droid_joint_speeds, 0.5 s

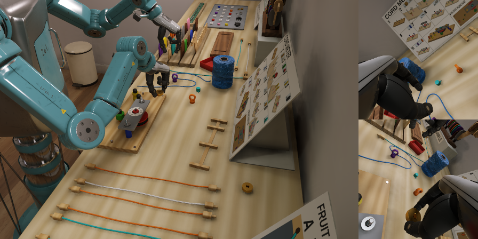R joints 39 14 -46 111 24 -85 20, 463 -17 111, 1 0 -100, 82 58 1, 13, tips 16 27 124, 15 64 125, 6 44 63. L joints 46 30 -30 109 36 -89 22, 536 180 174, 0 0 -100, -95 30 0, 17, tips 15 -25 124, 15 -69 126, 7 -44 74. Torso joints 326. Base. Camera 376 -909 643, 14 79 -59, 98 -18 -1

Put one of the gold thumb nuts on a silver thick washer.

[-0.14, -0.03, -0.14, 0.34, -0.19, -0.22, 0.19, 1.00, 0.000, 0.000, 0.000, 0.000, 0.000, 0.000, 0.000, 0.000, 0.000, 0.00, 0.00, 0.00, 0.00, 0.00, 0.00, 0.00, 0.83, 0.000, 0.000, 0.000, 0.000, 0.000, 0.000, 0.000, 0.000, 0.000, 0.000, 0.000, 0.000, 0.000]
